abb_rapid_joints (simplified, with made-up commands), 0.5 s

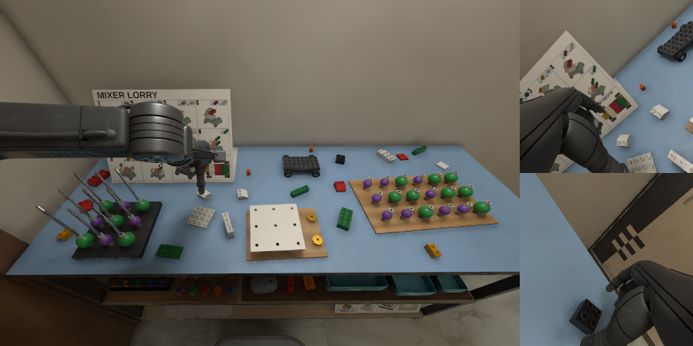R joints 116 96 -129 69 61 -52 57, 360 -758 48, 0 0 -100, 36 -93 0, 44, tips 12 1 105, 12 78 106, 5 37 62, -8 34 55, -18 33 50. L joints 115 48 -106 131 67 -77 87, 457 125 187, 0 0 -100, -100 0 0, 61, tips 13 11 103, 13 -89 104, 5 -37 62, -8 -33 56, -18 -32 50. Torso joints 630. Base. Head 0 46. Camera 133 -2 522, 70 0 -72, 0 -100 0
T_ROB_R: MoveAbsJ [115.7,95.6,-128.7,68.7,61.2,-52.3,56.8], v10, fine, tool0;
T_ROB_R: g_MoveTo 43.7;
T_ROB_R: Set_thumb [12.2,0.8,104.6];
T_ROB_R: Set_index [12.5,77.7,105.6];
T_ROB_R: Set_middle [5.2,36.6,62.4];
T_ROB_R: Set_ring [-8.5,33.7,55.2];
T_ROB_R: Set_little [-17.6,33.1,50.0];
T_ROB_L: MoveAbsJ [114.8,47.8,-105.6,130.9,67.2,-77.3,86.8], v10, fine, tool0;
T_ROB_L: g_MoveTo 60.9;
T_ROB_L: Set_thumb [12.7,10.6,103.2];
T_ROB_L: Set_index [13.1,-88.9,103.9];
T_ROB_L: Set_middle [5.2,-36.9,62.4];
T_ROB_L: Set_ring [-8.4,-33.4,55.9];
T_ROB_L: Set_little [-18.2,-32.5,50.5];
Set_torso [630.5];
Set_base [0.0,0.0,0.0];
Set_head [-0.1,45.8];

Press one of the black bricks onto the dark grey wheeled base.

T_ROB_R: MoveAbsJ [112.1,93.5,-132.9,67.4,62.9,-46.4,61.2], v50, fine, tool0;
T_ROB_R: g_MoveTo 28.6;
T_ROB_R: Set_thumb [12.7,12.0,104.6];
T_ROB_R: Set_index [13.0,66.4,105.5];
T_ROB_R: Set_middle [5.2,36.6,60.9];
T_ROB_R: Set_ring [-8.5,33.6,55.1];
T_ROB_R: Set_little [-17.4,33.1,50.2];
T_ROB_L: g_MoveTo 60.8;
T_ROB_L: Set_thumb [12.6,10.3,103.3];
T_ROB_L: Set_index [13.4,-89.0,104.2];
T_ROB_L: Set_middle [5.3,-36.5,63.0];
T_ROB_L: Set_ring [-8.4,-33.3,55.9];
T_ROB_L: Set_little [-18.0,-32.5,50.4];
Set_base [0.0,-0.1,0.0];
